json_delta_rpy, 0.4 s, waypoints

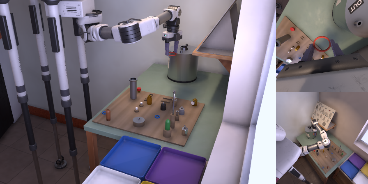R 681 76 227, -1 0 -100, 69 73 0, 55. Base. Camera 736 -1438 741, -14 88 -46, 99 16 0

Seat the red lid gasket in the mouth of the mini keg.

{"arm": {"position": {"x": 52.0, "y": 133.8, "z": 47.9}, "rotation": {"roll": 0.0, "pitch": 0.0, "yaw": 0.5}, "grip": 0.40}, "base": {"forward": -0.1, "left": 0.1, "turn_left": 0.0}}
